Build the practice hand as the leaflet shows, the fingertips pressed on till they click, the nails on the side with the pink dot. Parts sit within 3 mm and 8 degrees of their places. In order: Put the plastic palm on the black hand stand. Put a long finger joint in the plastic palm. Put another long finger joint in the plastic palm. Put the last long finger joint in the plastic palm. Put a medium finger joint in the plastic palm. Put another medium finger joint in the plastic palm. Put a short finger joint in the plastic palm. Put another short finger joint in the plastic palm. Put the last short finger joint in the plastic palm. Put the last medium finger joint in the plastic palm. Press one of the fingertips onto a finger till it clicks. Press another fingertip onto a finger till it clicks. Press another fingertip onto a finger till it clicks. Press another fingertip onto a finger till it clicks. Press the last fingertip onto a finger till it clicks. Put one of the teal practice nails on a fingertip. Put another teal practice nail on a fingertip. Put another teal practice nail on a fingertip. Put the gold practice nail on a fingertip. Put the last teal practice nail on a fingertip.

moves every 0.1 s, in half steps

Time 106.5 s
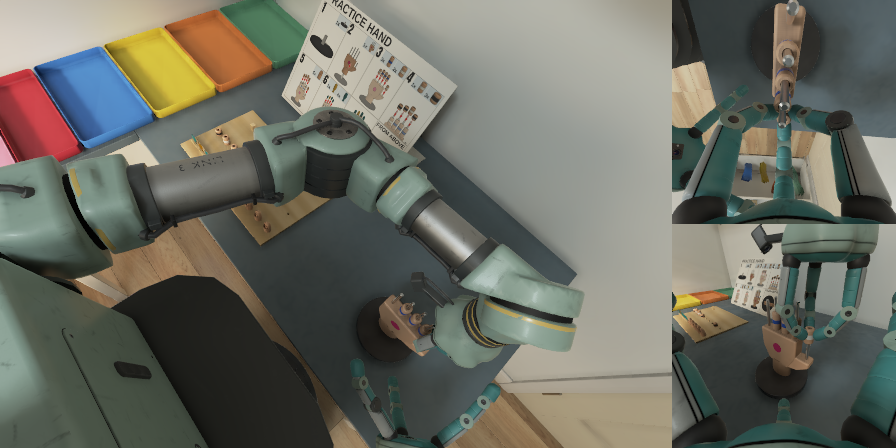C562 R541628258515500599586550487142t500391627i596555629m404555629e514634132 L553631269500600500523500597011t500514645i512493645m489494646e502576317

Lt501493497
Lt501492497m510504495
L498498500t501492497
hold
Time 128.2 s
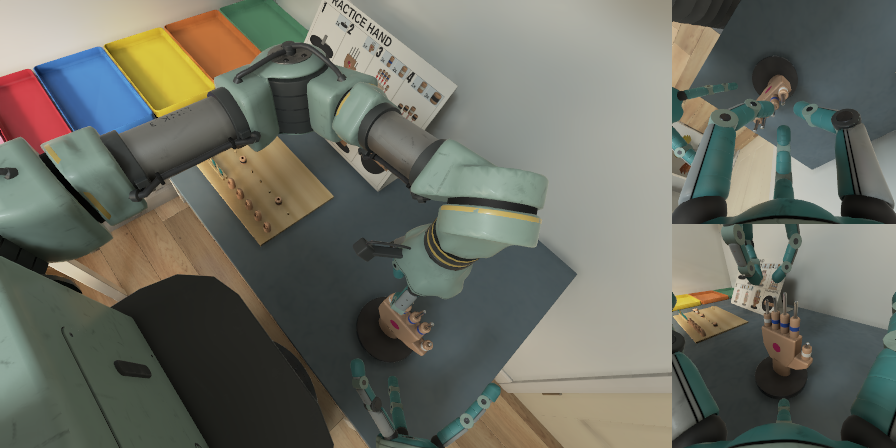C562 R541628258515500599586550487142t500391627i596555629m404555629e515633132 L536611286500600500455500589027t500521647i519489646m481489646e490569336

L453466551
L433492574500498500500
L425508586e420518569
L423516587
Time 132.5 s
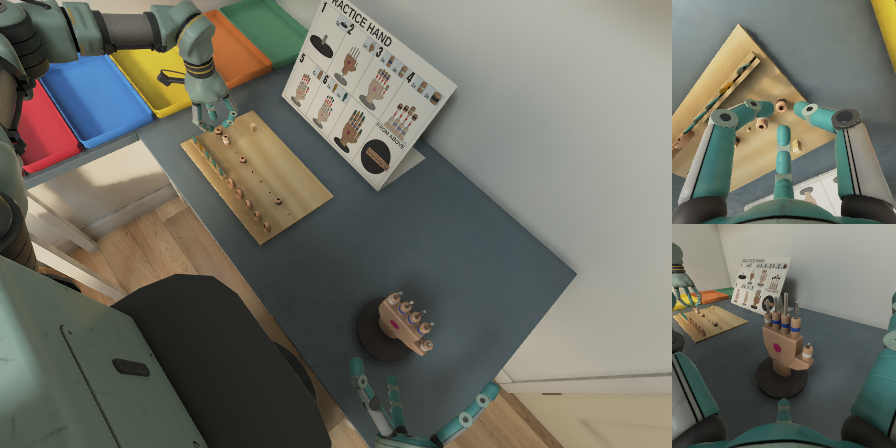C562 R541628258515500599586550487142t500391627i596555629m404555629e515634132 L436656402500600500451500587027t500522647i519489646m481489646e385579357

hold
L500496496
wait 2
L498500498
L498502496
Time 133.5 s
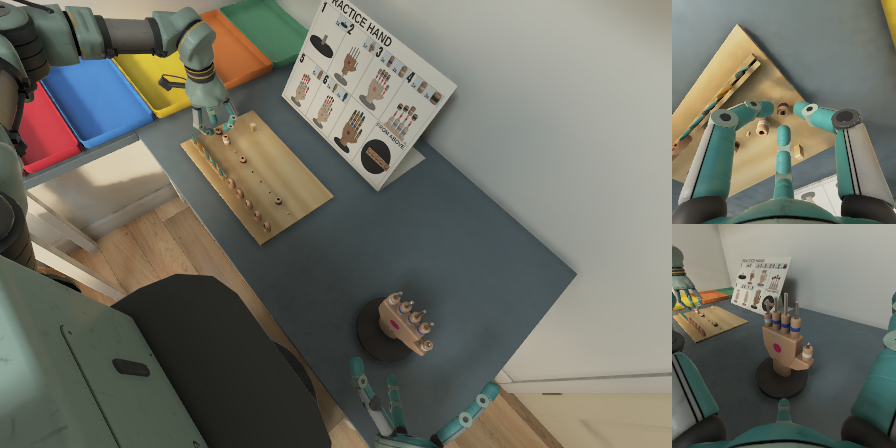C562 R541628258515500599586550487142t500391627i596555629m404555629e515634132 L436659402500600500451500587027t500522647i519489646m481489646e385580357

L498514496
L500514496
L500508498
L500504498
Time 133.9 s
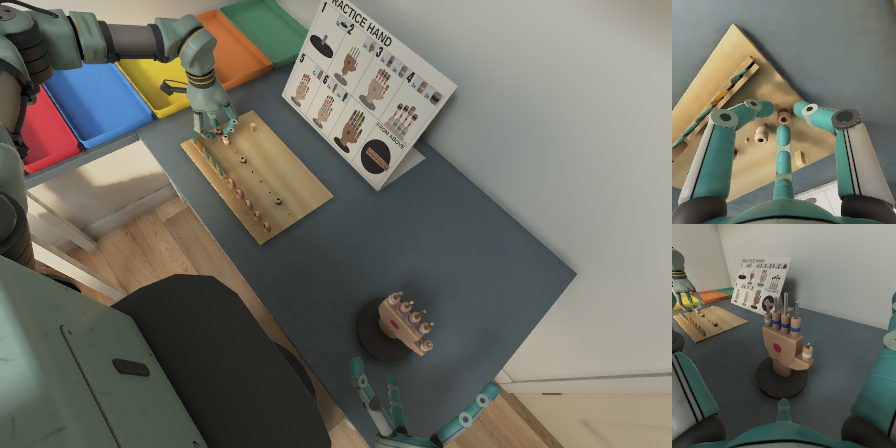C562 R541628258515500599586550487142t500391627i596555629m404555629e515634132 L435662402500600500451500587027t500522647i519489646m481489646e385581357

hold
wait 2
Lt500495500i496502500m504502500
hold
Lt500495500m504503500
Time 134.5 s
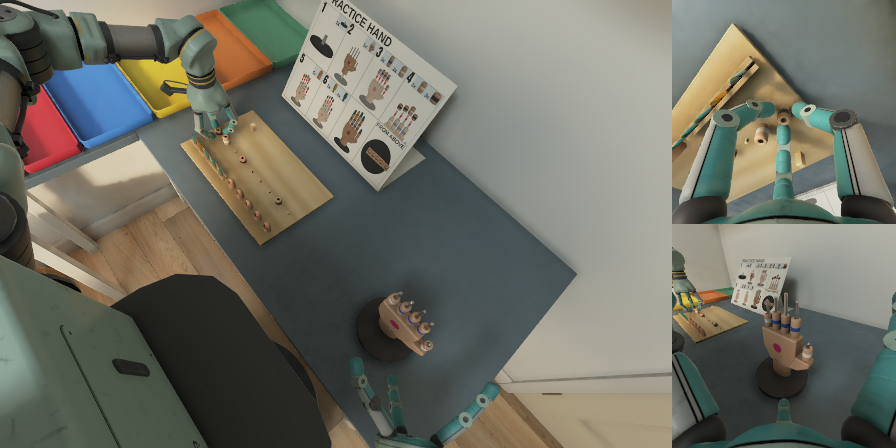C562 R541628258515500599586550487142t500391627i596555629m404555629e515634132 L435662401500600500451500587022t500518647i517490646m483490646e385581357

Lt500495500i496502500m504503500
Lt500495500i496502500m504503500
Lt500495500i496502500m504502500
Lt500500499i496502500m499500500
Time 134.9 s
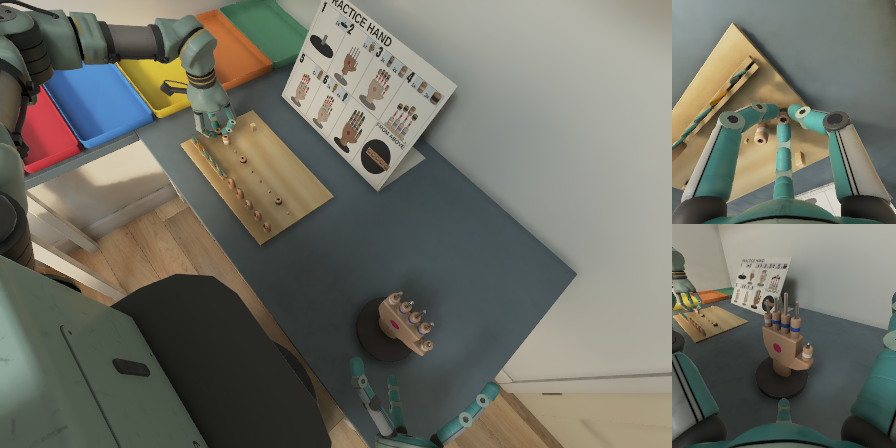C562 R541628258515500599586550487142t500391627i596555629m404555629e515634132 L436662402500600500451500587014t500514647i513492647m486492647e385581357

Lt500498499i499501499m502502499
Lt500494497i494504497m508505496
Lt500490496i491505495m512507494
Lt500491496
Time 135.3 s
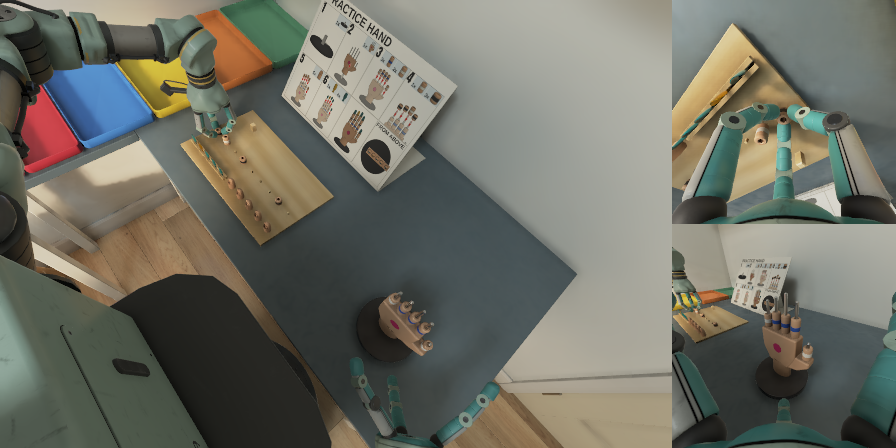C562 R541628258515500599586550487142t500391627i596555629m404555629e515634132 L435662402500600500451500587012t500513646i512493646m487492647e385581357

hold
Lt500493497i491506495
hold
hold
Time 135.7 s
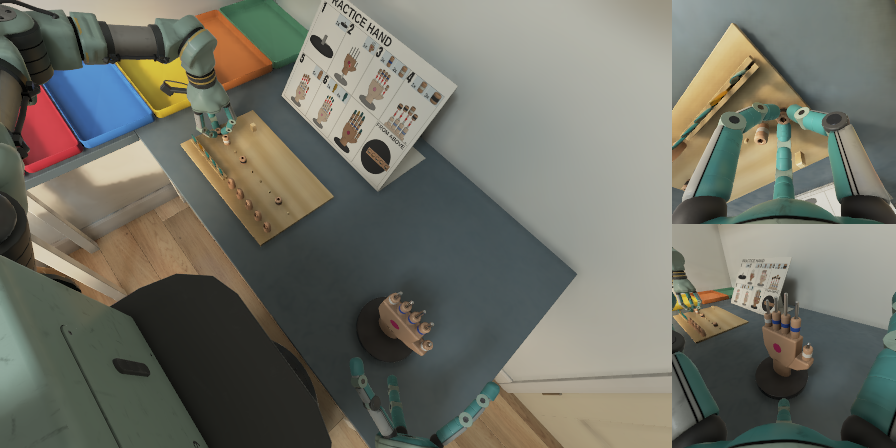C562 R541628258515500599586550487142t500391627i596555629m404555629e515634132 L436662402500600500451500587012t500513647i512493646m487493647e385581357

L498492496
L496488496
L496478496
L498470498
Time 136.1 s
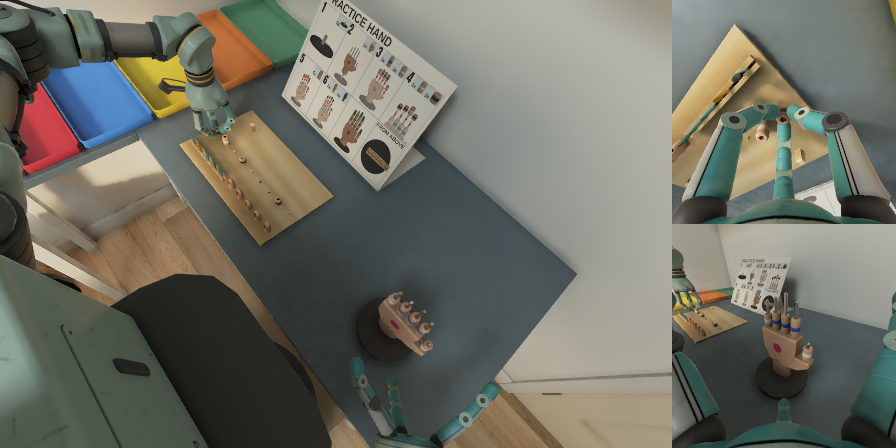C562 R541628258515500599586550487142t500391627i596555629m404555629e515634132 L435660401500600500451500587011t500513647i512493646m487493647e385581357

L500458498
L502448496
L504436496500500502500
L506428494
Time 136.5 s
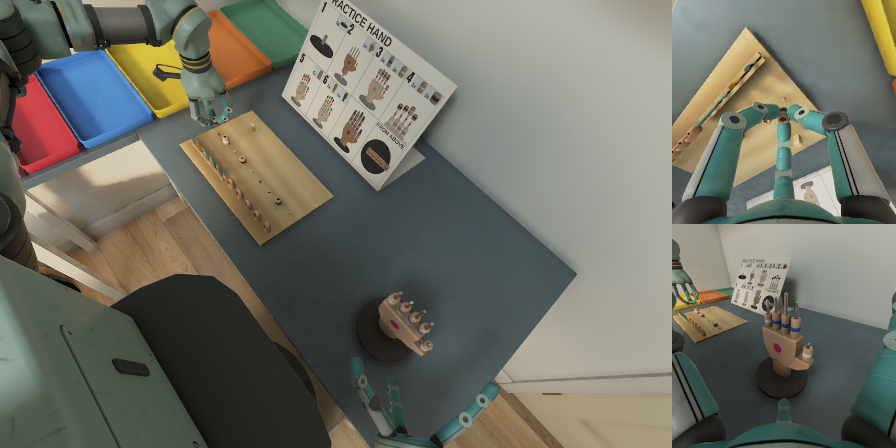C562 R541628258515500599586550487142t500391627i596555629m404555629e515634132 L435650401500600500451500587011t500513647i512493646m487493647e383578356

L513422487
L519418477
L533422458
L546430441
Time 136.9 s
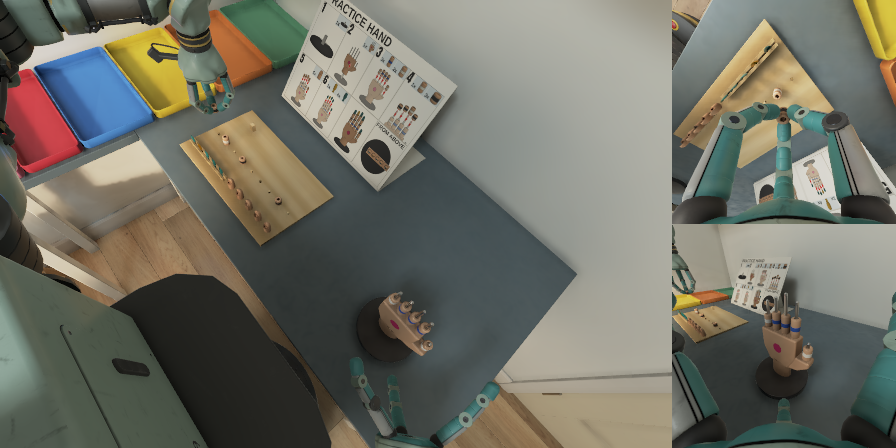C562 R541628258515500599586550487142t500391627i596555629m404555629e515634132 L440636396499600500451500587011t500513647i512493646m487493647e382574356

L559448425500502500500e514486507
L569462418e523490511
L573472414m510505495
L575478412
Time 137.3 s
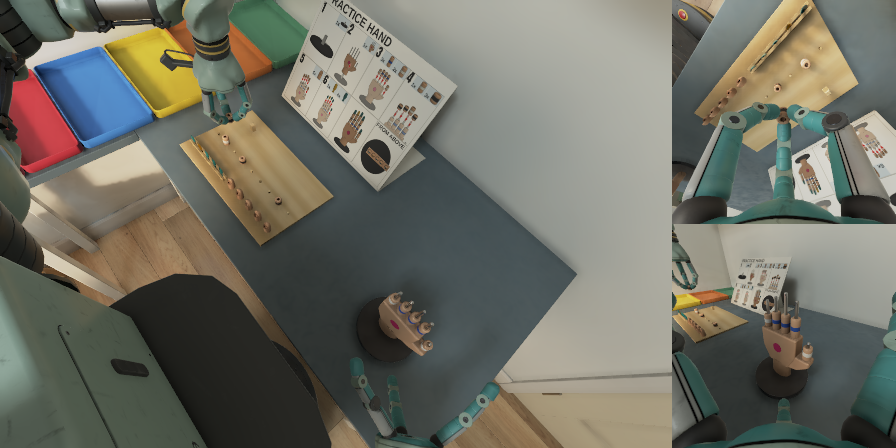C562 R541628258515500599586550487142t500391627i596555629m404555629e515633132 L453629381499600500452499587011t500513647i512493646m487493647e386572358

L572478410
L572478410
L571476412500502500500
L573474414
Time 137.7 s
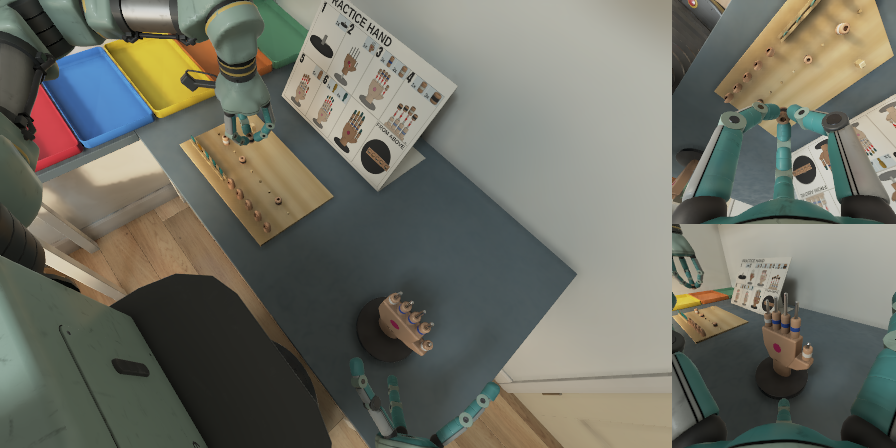C562 R541628258515500599586550487142t500391627i596555629m404555629e515633132 L467625365499600501452499588011t500513647i512493646m487493647e396573362

L575472414
L577472415
L575472412498502500500
L576474410
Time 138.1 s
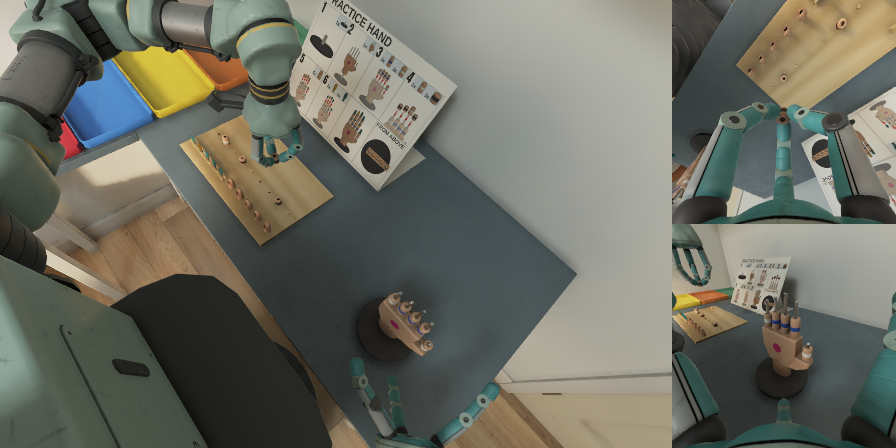C562 R541628258515500599586550487142t500391627i596555629m404555629e515633132 L481621349499600500453499588011t500513647i512493646m487493647e412573365

L574472408
L574472408
L574476410500502498500
L574480410
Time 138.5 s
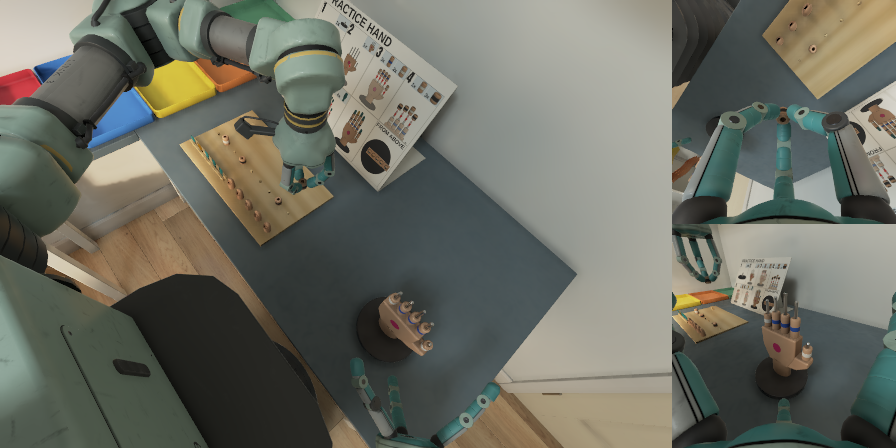C562 R541628258515500599586550487142t500391627i596555629m404555629e515633132 L496616332500600500454499589011t500513647i512493646m487493647e433573365

L573482412
L573480414
L573480414498502500500
L573480414
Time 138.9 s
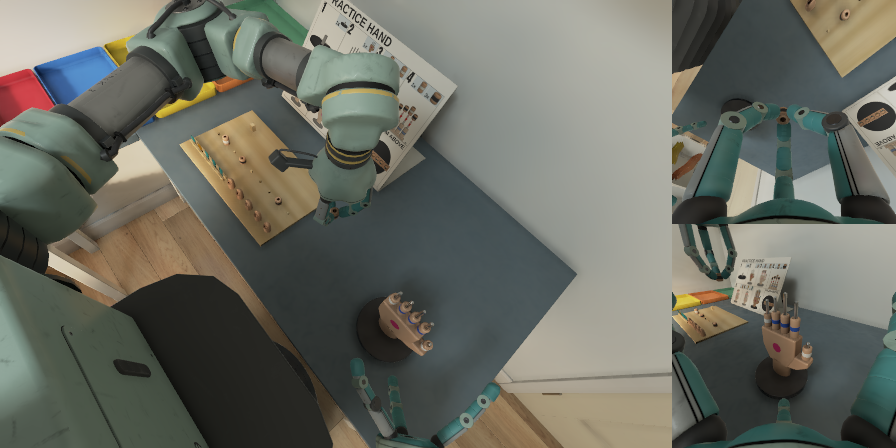C562 R541628258515500599586550487142t500391627i596555629m404555629e514633132 L510613316499600500454500589011t500513647i512493646m488493647e455571359

L571482416
L567484420
L560488428
L558490433i490505494
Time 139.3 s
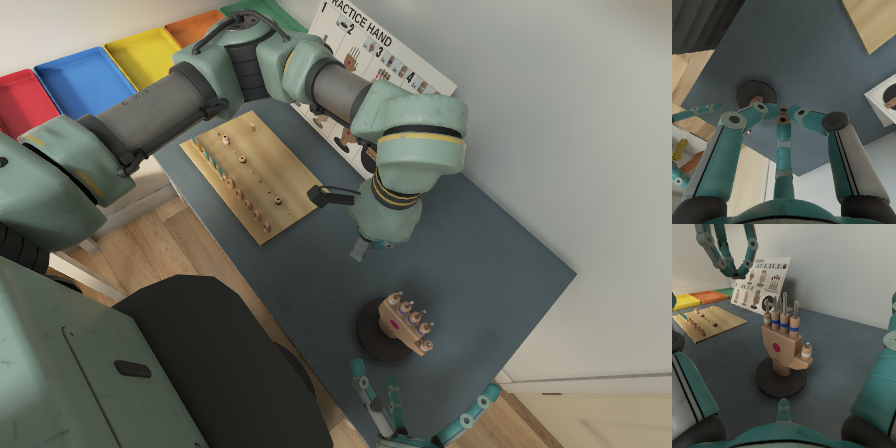C562 R541628258515500599586550487142t500391627i596555629m404555629e514633132 L523611301499600500454500589011t500513647i512493646m488493647e473570350

L554494441
L551500445500502498500
L545504449
L539506454
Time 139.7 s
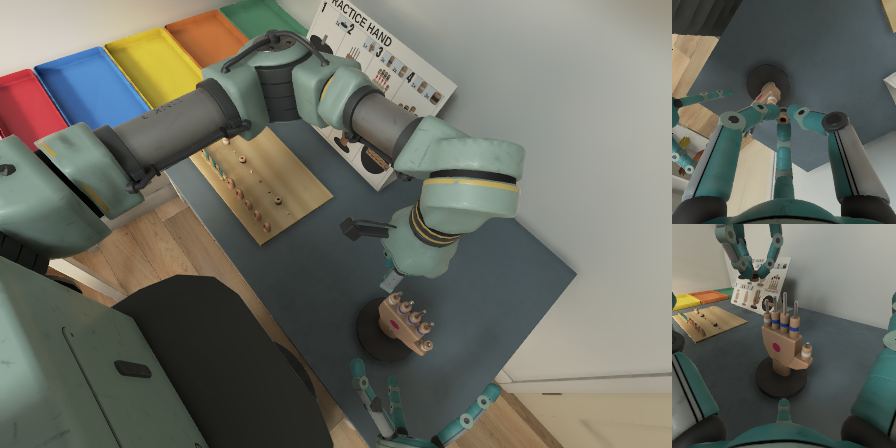C562 R541628258515500599586550487142t500391627i596555629m404555629e514633132 L533611291499600500455500589011t500513647i512493646m487493647e485569340

L530510462
L522516471500500500500
L511520483
L502518492
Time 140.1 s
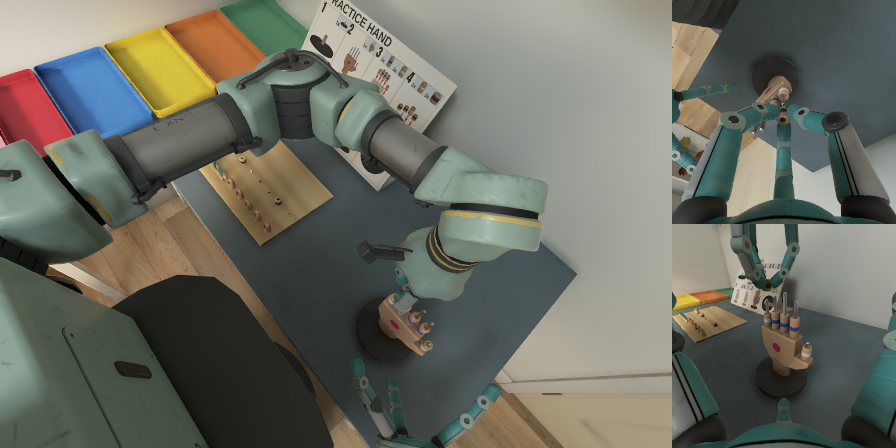C562 R541628258515500599586550487142t500391627i596555629m404555629e514633132 L538615286499600500455499589011t500513647i512493646m487493647e490570335

L498514496
L496510498
hold
L496502500
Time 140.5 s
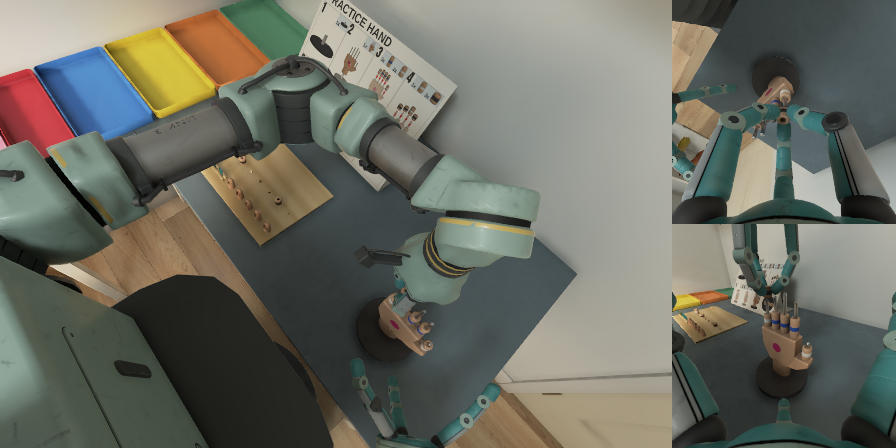C562 R541628258515500599586550487142t500391627i596555629m404555629e514633132 L538617285499600500455500589011t500513647i512493646m487493647e490572335

hold
hold
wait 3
L496496502
L494498504
